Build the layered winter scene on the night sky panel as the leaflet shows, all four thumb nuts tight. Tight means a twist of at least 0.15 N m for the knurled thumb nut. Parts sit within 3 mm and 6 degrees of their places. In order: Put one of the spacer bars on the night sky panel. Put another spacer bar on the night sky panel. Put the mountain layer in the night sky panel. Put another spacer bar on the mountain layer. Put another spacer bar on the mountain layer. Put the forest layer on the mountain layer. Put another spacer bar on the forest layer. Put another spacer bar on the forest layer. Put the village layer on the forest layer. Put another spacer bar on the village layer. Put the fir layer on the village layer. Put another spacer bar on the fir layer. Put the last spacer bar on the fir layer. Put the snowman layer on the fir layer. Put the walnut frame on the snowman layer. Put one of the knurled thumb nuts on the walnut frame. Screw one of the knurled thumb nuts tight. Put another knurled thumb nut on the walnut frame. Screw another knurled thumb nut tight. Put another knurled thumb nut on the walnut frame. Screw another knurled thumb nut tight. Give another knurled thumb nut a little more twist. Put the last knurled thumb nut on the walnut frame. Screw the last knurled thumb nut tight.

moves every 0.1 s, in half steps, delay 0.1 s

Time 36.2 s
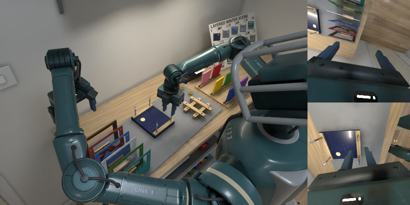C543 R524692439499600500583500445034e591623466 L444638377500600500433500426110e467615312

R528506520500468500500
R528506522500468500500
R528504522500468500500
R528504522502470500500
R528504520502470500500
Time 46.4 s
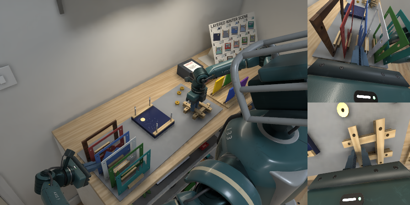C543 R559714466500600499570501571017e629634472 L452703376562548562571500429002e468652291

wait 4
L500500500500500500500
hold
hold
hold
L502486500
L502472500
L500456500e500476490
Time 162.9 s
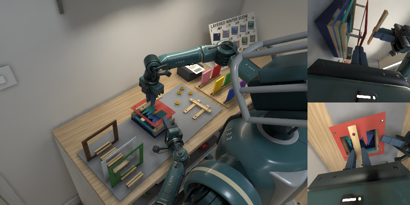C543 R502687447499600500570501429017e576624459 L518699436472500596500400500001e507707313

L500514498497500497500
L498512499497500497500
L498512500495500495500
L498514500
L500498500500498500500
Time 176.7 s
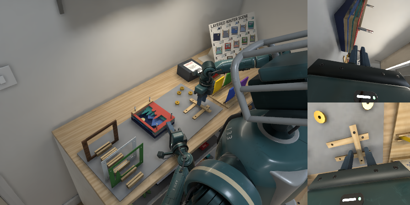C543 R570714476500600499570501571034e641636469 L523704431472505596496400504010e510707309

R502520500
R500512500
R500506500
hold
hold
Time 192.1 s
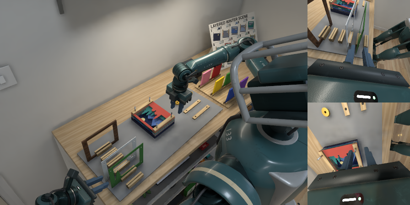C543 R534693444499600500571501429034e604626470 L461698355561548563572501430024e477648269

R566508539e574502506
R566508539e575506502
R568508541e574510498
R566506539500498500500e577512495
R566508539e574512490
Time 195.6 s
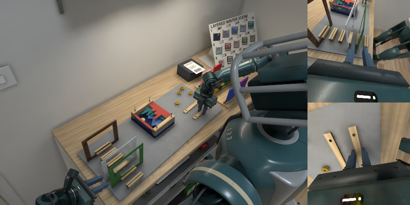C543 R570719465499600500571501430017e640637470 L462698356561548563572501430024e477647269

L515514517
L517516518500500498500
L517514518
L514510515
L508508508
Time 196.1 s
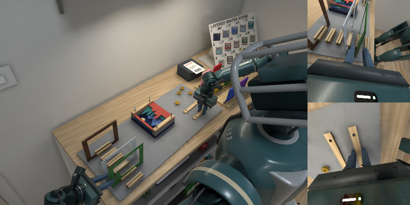C543 R570719465499600500571501430017e640637470 L466702360561548563572500430024e476649270

L505504503
L502502501
hold
L500500500498500500477
hold
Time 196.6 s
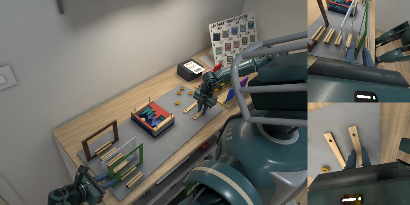C543 R570719465499600500571501430017e640637470 L467703362561548563572500430024e476650271

hold
hold
hold
hold
hold
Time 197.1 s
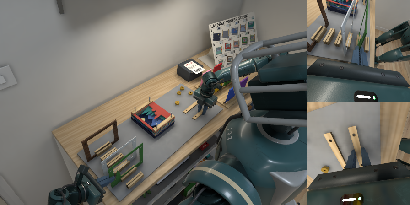C543 R570719465499600500571501430017e640637470 L467703361561549562572500430001e476650271

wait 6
L500488500
L500472500
L500454500
L500442500
L500428500
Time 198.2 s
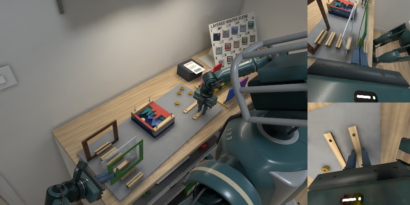C543 R570719465499600500571501430017e640637470 L467695362561549562572500430001e477648269

L500416500
L500412500
L502412501
L506414507501498496500
L510418514500496492500
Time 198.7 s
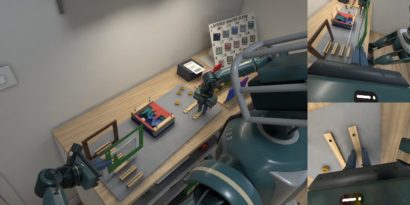C543 R570719465499600500571501430017e640637470 L467672362561549563572500430001e478643266

L521440526500492484500
L533462539500486477500
L538472546498482474500
L538474546497482472500
L538476544499484473500
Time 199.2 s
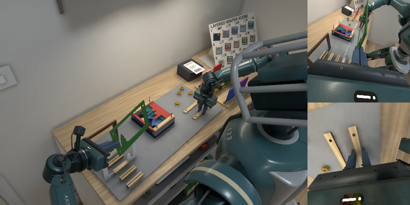C543 R570719465499600500571501430017e640637470 L475659371561538569578484440001e478642267

L535476543499484473500
L533476543499482473500
L533480543499482473500
L533484543498482474500e495498505
L531488542498482474500
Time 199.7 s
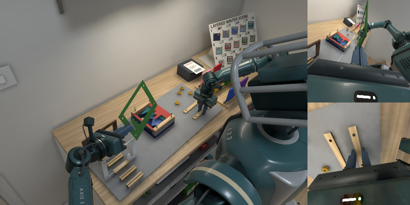C543 R570719465499600500571501430017e640637470 L485653383557524579580463453001e477643268

L529490540500482475500
L529496540500482475500
L529498540500482475500
L527500541499482473500
L527504541499482473500
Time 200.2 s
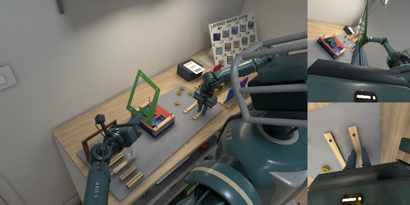C543 R570719465499600500571501430017e640638470 L493651395547512588576444467001e475644271

L526506539500480475500
L524508537500480475500
L522512538502480475500
L522514538502480475500
L522512538500482477500
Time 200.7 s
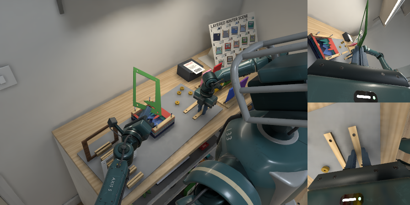C543 R570719465499600500571501430017e640638470 L500654406531501595564426480001e472650278

L521512536500482477500
L521514536500480475500
L521514536499480473500
L521514536500482475500
L521514536500480475500
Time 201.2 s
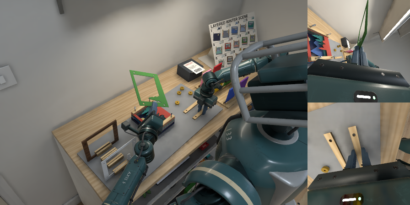C543 R570719465499600500571501430017e640638470 L506657416513496599547412490001e471662291

L521514534500480477500e518564557
L520514530501484479500
L515512525500486482500
L511508520500490485500
L510506514500492492500
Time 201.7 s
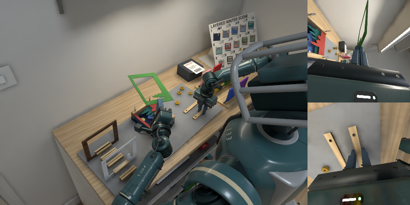C543 R570719465499600500571501430017e640638470 L511661425496495600530405496001e475677305

L505504505499496496500
hold
L500500500
hold
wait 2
L503502505501496496500
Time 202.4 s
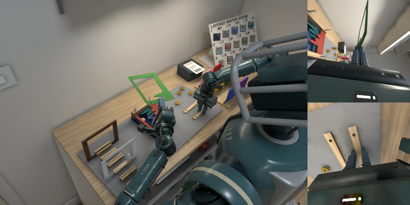C543 R570719465499600500571501430017e640638470 L512661426494495600527404497001e477680309

L507504511500494492500
L510508516501492487500
L512512522500488485500
L517518529500484482500
L520526530500482477500
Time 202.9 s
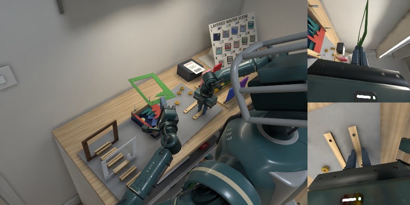C543 R570719465499600500571501430017e640638470 L514663430486496599519402498001e481686315

L519538528500482477500
L518548522499486480500
L511560510499492488500
L504570499
L501574496500500498500
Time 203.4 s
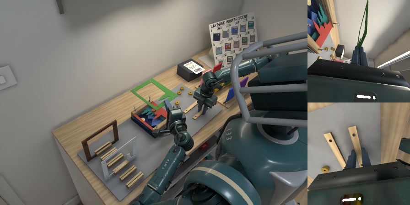C543 R570719465499600500571501430017e640638470 L519675436472500596501400500001e496699323

L499572496e517514469
L500562498
L500552500
L500536500
L500522500
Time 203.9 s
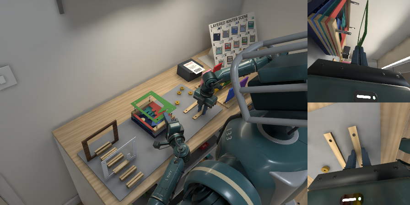C543 R570719465499600500571501430017e640638470 L519693435472500596500400500001e502703316

L498512500
L498508500
L500504500
hold
hold
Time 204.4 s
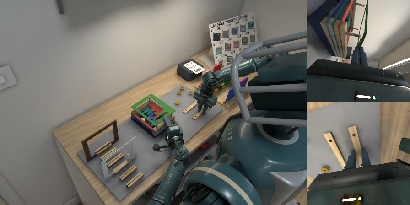C543 R570719465499600500571501430017e640638470 L519697435472500596500400500001e503704314

hold
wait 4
R500484500
R498464500
R494446500
R487436499e500476500
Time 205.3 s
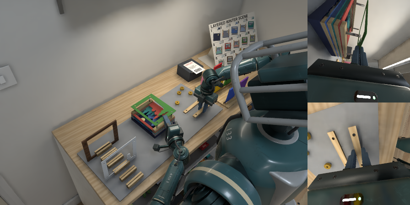C543 R569714465499600500571501430017e641637469 L519696435472500596500400500001e503704315

R469432501e481472505
R453436503e463474509
R445440503e453476510
R439444503e442474508
R434450498
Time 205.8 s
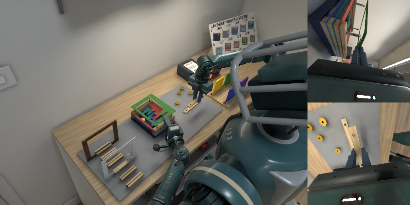C543 R558696466499600500571501430017e634630471 L519696435472500596500400500001e503704314

R430456491
R426466485
R425478482500502500500
R424488476
R423496472
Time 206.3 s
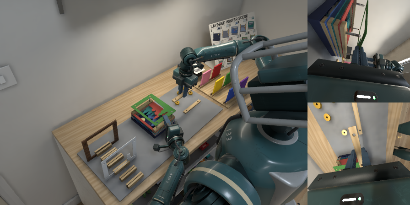C543 R538687462499600500571500429017e615624471 L519696435472500596500400500001e503705315

R422500470
R422502470
R422504470e424496478
R424504468
R426502469500500502500
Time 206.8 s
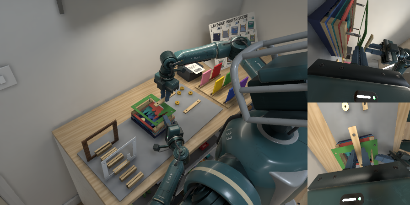C543 R517687454500600500570500429017e593624467 L519696435472500596500400500001e503704315

R431502472
R447502478
R463500484
R480498493
R493500498
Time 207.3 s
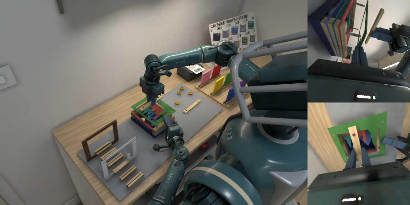C543 R502687447499600500570501429017e577625459 L519696435472500596500400500001e503704314

hold
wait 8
L498500500
hold
hold
L500504500
